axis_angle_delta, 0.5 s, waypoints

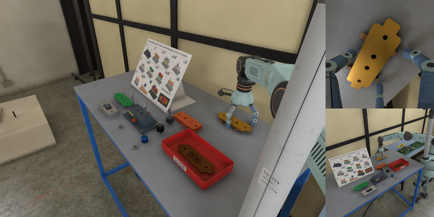R 334 627 20, 0 1 -100, 99 14 0, 108, tips 0 -62 147, 53 31 146, -54 31 146. Base. Camera -294 96 568, 37 76 -53, 89 -46 -4

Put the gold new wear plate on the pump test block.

position: 0.0 0.0 0.0; gripper: 8.0; thumb: 0.0 0.1 0.0; index: -1.9 -1.1 0.0; middle: 2.0 -1.1 0.0
base: 0.0 0.0 0.0
